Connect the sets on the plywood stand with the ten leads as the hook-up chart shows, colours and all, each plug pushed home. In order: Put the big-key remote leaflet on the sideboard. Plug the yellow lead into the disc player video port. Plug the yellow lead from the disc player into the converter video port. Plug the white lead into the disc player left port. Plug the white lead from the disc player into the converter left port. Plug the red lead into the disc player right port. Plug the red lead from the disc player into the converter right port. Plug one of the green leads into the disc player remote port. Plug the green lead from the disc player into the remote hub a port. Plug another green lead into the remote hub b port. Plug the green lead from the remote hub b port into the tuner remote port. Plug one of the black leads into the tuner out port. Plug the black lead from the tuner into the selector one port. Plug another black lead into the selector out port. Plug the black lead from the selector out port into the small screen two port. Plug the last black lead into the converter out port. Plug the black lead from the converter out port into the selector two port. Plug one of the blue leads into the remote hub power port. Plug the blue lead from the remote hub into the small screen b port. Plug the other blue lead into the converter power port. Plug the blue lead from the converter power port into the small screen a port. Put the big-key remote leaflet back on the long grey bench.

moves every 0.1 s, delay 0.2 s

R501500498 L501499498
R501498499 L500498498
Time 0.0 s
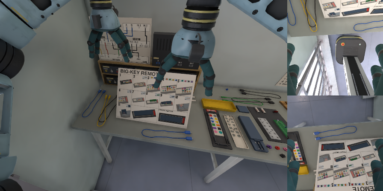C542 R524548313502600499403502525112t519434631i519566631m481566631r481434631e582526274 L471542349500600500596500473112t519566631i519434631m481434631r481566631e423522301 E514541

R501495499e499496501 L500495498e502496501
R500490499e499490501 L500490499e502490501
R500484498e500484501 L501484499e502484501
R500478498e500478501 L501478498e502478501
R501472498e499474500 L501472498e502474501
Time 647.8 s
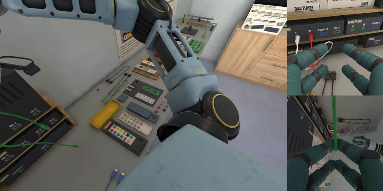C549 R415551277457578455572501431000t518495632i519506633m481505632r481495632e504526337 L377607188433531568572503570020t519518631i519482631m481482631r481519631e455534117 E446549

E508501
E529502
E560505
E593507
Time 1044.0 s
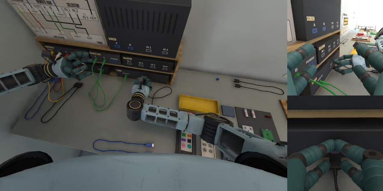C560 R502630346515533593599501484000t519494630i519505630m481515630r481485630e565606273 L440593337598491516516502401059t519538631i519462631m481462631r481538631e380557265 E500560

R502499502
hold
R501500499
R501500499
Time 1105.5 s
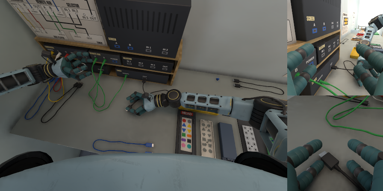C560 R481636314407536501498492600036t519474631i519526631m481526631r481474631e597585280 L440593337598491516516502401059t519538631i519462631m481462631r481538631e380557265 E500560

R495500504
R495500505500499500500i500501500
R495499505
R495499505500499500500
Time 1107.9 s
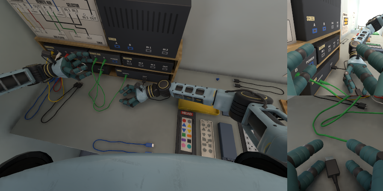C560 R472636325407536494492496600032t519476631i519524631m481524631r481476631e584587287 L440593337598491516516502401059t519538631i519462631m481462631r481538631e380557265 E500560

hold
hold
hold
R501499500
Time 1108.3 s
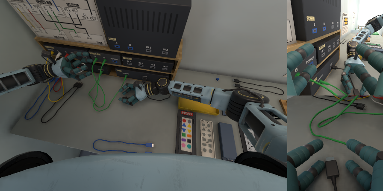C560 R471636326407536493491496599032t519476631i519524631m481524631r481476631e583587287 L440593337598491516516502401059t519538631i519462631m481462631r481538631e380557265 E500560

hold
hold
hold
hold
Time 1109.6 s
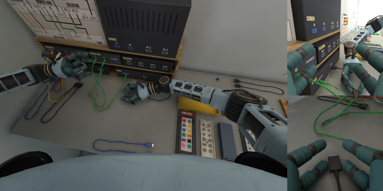C560 R474636326406532486486501599023t519480631i519518631m481519631r481481631e582588287 L440593337598491516516502401059t519538631i519462631m481462631r481538631e380557265 E500560

Rm500501500
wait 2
R501500499
hold
R501501499
R501501499
R501501499t500506500i500495500m500494500r500505500
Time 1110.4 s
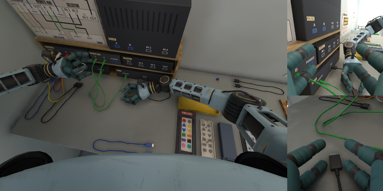C560 R474636326407532485485502599026t519479632i519521631m481521631r481480631e582589286 L440593337598491516516502401059t519538631i519462631m481462631r481538631e380557265 E500560

hold
Rt500506500i500495500m500494500r500505500
Rt500506500i500495500
Rt500506499i500495500m500499499r500500499
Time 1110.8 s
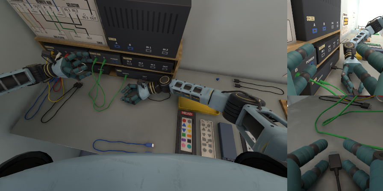C560 R474637326407532485485502599017t519484632i519517631m481517632r481483631e582590286 L440593337598491516516502401059t519538631i519462631m481462631r481538631e380557265 E500560

Rt500506499i500495500r500500499
Rt500506500i500495500m500499499
Rt500505500i500495500
R501500499t500504500i500495500
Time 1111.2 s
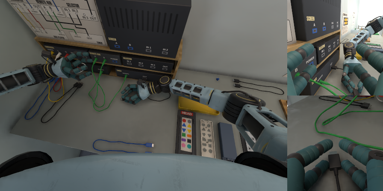C560 R474637326407532485484502599006t519490631i519512631m481517632r481482631e582590286 L440593337598491516516502401059t519538631i519462631m481462631r481538631e380557265 E500560

Ri500495500
Rt500502499i500497498m500496499r500503499
Rt500506497i500491495m500490496r500509497
R501501499t500510494i500485491m500483493r500516494
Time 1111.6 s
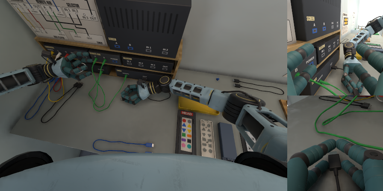C560 R474637326407532485484502599000t519494631i519508632m481517631r481482631e581590286 L440593337598491516516502401059t519538631i519462631m481462631r481538631e380557265 E500560

Rt500512493i500482490m500480491r500519492
Rm500481492
hold
Rt500511495
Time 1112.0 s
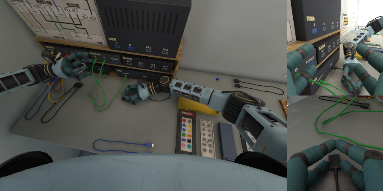C560 R474637326407532485484501599000t519496630i519507630m481515630r481484630e581590286 L440593337598491516516502401059t519538631i519462631m481462631r481538631e380557265 E500560

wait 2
R501493497t500513492i500479488m500478489r500521490
R500486496500501500500t500519488i500471480m500469482r500530483
R500478496500504500500t500520487i500470479m500468481r500531482
R500474497500508501500t500519488r500532482
R501474498500513501500t500519488
R502476499500517501500
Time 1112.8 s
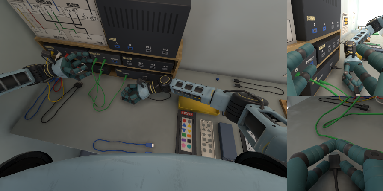C560 R474634326406532486486502599000t519497629i519507630m481514630r481484630e584588286 L440593337598491516516502401059t519538631i519462631m481462631r481538631e380557264 E500560

R502479500500520501500
R503482501500522501500
R502483502501522501500
R502484502501522501500
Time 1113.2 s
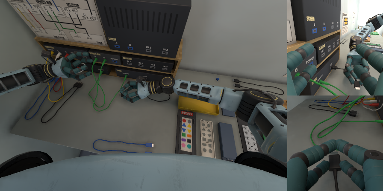C560 R474626327405532505506501600000t519497629i519507630m481514630r481485630e592583286 L440593337598491516516502401059t519538631i519462631m481462631r481538631e380557265 E500560

R502485502500522502500e500464519
R504487503500523501500e495467518
R504488504500523501500e491474516
R505489506500523500500
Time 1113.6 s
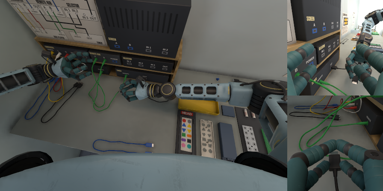C560 R475621328409531528530502596000t519497629i519507630m481514630r481485630e593572291 L440593337598491516516502401059t519538631i519462631m481462631r481538631e380557265 E500560

R504490506500523500500
R503489506500523499500
R502489505500523499500
R502488505500523499500
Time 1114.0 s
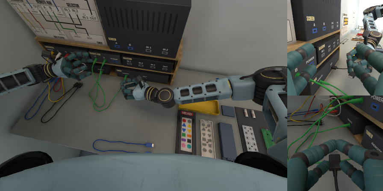C560 R477617331419530550553502585000t519497629i519507630m481514630r481485630e589567295 L440593337598491516516502401059t519538631i519462631m481462631r481538631e380557265 E500560

R501488503500522500500
R500487502501522500500e483526498
R500487503500522500500e485546487
R501488504500523500500e483549484
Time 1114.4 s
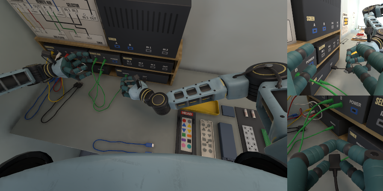C560 R478614333433531568572502570000t519497629i519507630m481514630r481485630e584569297 L440593337598491516516502401059t519538631i519462631m481462631r481538631e380557265 E500560

R502489506500523500500e477542486
R502489507500523500500e471532491
R501489507500523500500e467528492
R501489507500523500500e465527491
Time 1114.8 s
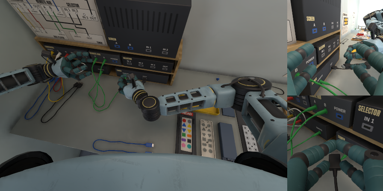C560 R479610334449531580585502553000t519497629i519507630m481514630r481485630e580580294 L440593337598491516516502401059t519538631i519462631m481462631r481538631e380557265 E500560

R501490508500524500500e463527488
R501490508500524500500e461526486
R502490510500523500500e459524485
R502491511499523500500e458521484
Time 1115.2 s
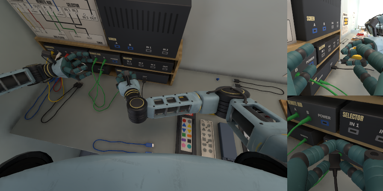C560 R480607337474532591596501527000t519497629i519507630m481514630r481485630e567590290 L440593337598491516516502401059t519538631i519462631m481462631r481538631e380557265 E500560

R502492514498523500500r500531482e457517484
R501493517498523500500e455512484
R501494520497523500500e454507485
R502495522497522500500e455502487
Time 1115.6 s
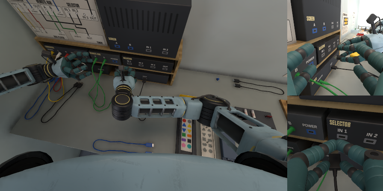C560 R481604341497533594600501503000t519497629i519507630m481514630r481485630e554596285 L440593337598491516516502401059t519538631i519462631m481462631r481538631e380557265 E500560

R502496520497519500500e460498489
R502497516498515500500e468497492
hold
R502499505499505500500
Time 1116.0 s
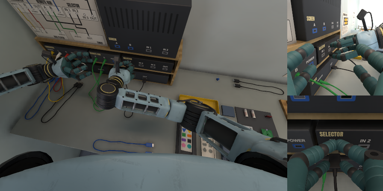C560 R482602347519536591598501479000t519497629i519507630m481514630r481485630e541596281 L440594337598491516516502401059t519538631i519462631m481462631r481538631e380557265 E500560

hold
hold
hold
hold
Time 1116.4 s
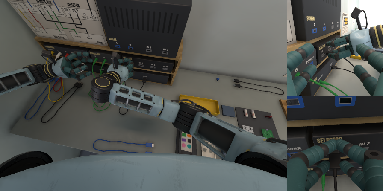C560 R482602349525537589596500474000t519497629i519507630m481514630r481485630e539596281 L440593337598491516516502401059t519538631i519462631m481462631r481538631e380557265 E500560

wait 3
R501500499
R501500499499499501500e500503497
R501501500498498502500e500505494
R502502500497497502500e501506493
R502502501497497501500e501506493
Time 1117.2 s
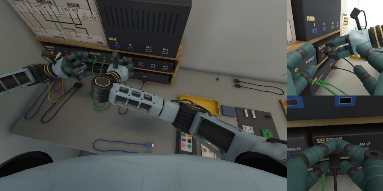C560 R482602349524538589597500474000t519497629i519507630m481514630r481485630e539596280 L440593337598491516516502401059t519538631i519462631m481462631r481538631e380557265 E500560

R503503501497497501500e501507493
R503502501497497501500e501507493
R502503501497496502500e501506492
R502502501497497501500e500505493
